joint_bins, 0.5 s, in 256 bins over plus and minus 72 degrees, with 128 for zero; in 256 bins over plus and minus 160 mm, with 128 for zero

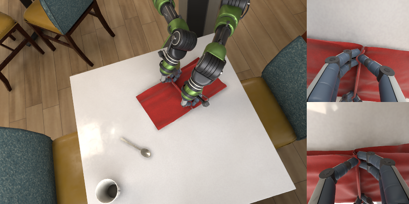R joints -47 17 80 -36 -85 -107, 473 106 15, -3 2 -100, -89 45 3, 0, tips 0 -7 142, 12 7 144, -12 7 145. L joints 6 3 98 21 -68 145, 539 234 18, -1 2 -100, 89 -45 -2, 0, tips 0 8 146, 12 -4 147, -12 -4 147. Torso joints 607. Camera 886 342 879, -29 -27 -92, -48 87 -10

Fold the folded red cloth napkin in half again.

128 128 135 128 122 124 0 128 128 128 128 127 128 128 128 128 128 128 135 127 121 131 0 128 128 128 128 128 128 128 128 128 128
